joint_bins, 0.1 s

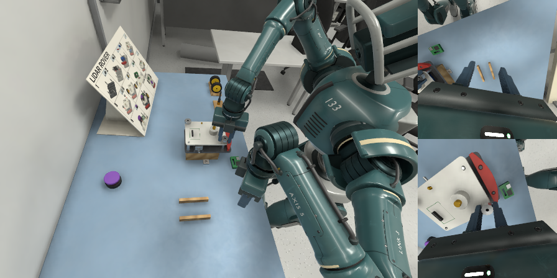R joints 137 -11 -134 96 -31 49 154, 383 54 125, 0 0 -100, -100 2 0, 24. L joints 100 75 -78 130 106 -105 42, 319 292 200, 0 0 -100, 26 97 0, 54. Torso joints 380. Base. Camera 436 550 675, 0 -66 -75, -98 -15 12

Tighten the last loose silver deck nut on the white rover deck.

129 128 127 128 129 127 132 91 128 128 128 128 128 128 128 125 128 128 128 128
